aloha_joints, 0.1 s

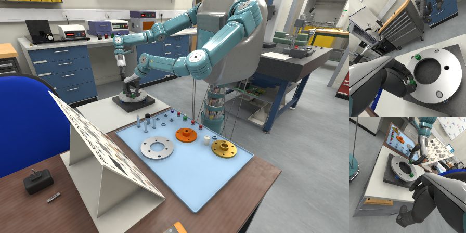R joints 66 17 -41 30 80 -79 -88, 593 -213 102, 0 -1 -100, 9 100 -1, 30, tips 16 16 107, 16 78 107, 6 44 74. L joints 58 18 -72 79 32 -56 39, 562 36 81, 0 0 -100, -91 41 0, 11, tips 16 -33 124, 24 -60 125, 7 -59 125. Torso joints 325. Base. Camera 610 975 514, -26 -80 -53, -96 29 3
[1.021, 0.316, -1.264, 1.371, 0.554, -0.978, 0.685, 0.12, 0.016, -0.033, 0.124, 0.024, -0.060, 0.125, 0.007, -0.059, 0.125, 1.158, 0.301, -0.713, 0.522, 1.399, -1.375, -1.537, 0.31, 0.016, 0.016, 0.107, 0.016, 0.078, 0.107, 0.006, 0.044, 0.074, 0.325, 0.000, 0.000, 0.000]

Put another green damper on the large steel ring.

[1.016, 0.318, -1.265, 1.371, 0.550, -0.975, 0.687, 0.00, 0.018, -0.050, 0.119, 0.022, -0.050, 0.121, 0.006, -0.050, 0.121, 1.158, 0.301, -0.713, 0.522, 1.399, -1.375, -1.537, 0.31, 0.015, 0.015, 0.107, 0.015, 0.078, 0.107, 0.006, 0.044, 0.074, 0.325, 0.000, 0.000, 0.000]
